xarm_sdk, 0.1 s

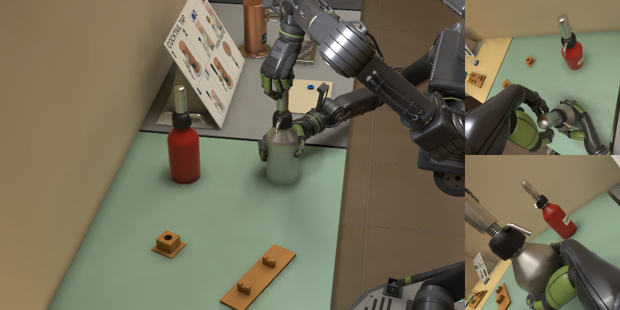R 440 104 89, -12 98 -13, 99 12 1, 66, tips 16 6 124, 21 87 125, 4 87 125, -13 88 121, -27 95 107. L 445 90 268, -16 -26 -95, -50 -81 31, 28, tips 15 -23 124, 24 -67 126, 6 -65 125, -10 -40 66, -21 -39 60. Base. Camera 25 1679 1226, 27 -77 -57, -95 -31 -2
right.set_servo_cartesian([439.9, 103.7, 89.1, 177.1, -82.2, 100.0])
right.set_gripper_position(584)
right.move_thumb(15.9, 6.0, 123.7)
right.move_index(21.4, 87.1, 125.3)
right.move_middle(4.0, 86.9, 125.0)
right.move_ring(-12.7, 88.4, 121.2)
right.move_little(-27.5, 94.6, 107.2)
left.set_servo_cartesian([445.0, 89.5, 268.3, 162.1, 0.0, -31.4])
left.set_gripper_position(250)
left.move_thumb(15.1, -22.7, 124.1)
left.move_index(23.6, -66.5, 125.6)
left.move_middle(5.8, -65.3, 125.1)
left.move_ring(-9.7, -40.0, 66.1)
left.move_little(-20.7, -38.8, 59.6)
base.move(0.0, 0.0, 0.0)

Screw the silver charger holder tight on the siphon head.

right.set_servo_cartesian([439.7, 103.9, 89.3, 179.6, -82.1, 97.4])
right.set_gripper_position(450)
right.move_thumb(16.7, 53.1, 113.7)
right.move_index(20.8, 64.0, 124.2)
right.move_middle(4.2, 73.6, 122.5)
right.move_ring(-11.7, 80.5, 120.8)
right.move_little(-26.7, 91.7, 108.6)
left.set_servo_cartesian([444.9, 88.3, 267.3, 162.1, 0.0, -60.4])
left.set_gripper_position(68)
left.move_thumb(19.2, -63.6, 107.5)
left.move_index(21.1, -46.5, 118.1)
left.move_middle(5.3, -48.8, 117.0)
left.move_ring(-9.7, -39.9, 63.0)
left.move_little(-20.8, -38.8, 57.1)
